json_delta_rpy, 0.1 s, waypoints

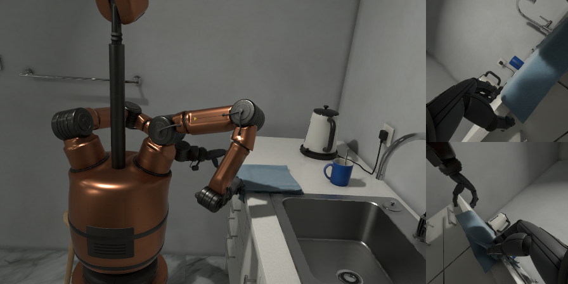R -42 -445 916, 59 -40 -71, 58 -40 71, 0, tips 11 33 106, 14 44 106, 1 41 107, -11 39 103. L 175 -433 916, 6 -69 -72, -6 71 -70, 50, tips 13 -8 104, 18 -71 106, 3 -71 105, -10 -71 102. Camera -1311 -255 1590, 93 -6 -35, -4 -100 7

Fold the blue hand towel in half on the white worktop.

{"right": {"position": {"x": 0.0, "y": 0.0, "z": -2.0}, "rotation": {"roll": 0.0, "pitch": 0.7, "yaw": -0.5}, "thumb": {"thumb_x": 2.0, "thumb_y": -2.0, "thumb_z": -1.0}, "index": {"index_x": 3.0, "index_y": 5.0, "index_z": 0.0}, "middle": {"middle_x": 1.0, "middle_y": 10.0, "middle_z": -1.0}, "ring": {"ring_x": -1.0, "ring_y": 13.0, "ring_z": 1.0}}, "left": {"rotation": {"roll": 0.9, "pitch": 0.1, "yaw": 0.0}, "grip": 0.62, "thumb": {"thumb_x": 0.1, "thumb_y": 0.2, "thumb_z": 0.0}, "index": {"index_x": 0.1, "index_y": -0.2, "index_z": 0.0}, "middle": {"middle_x": 0.0, "middle_y": -0.2, "middle_z": 0.0}, "ring": {"ring_x": 0.0, "ring_y": -0.2, "ring_z": 0.0}}}
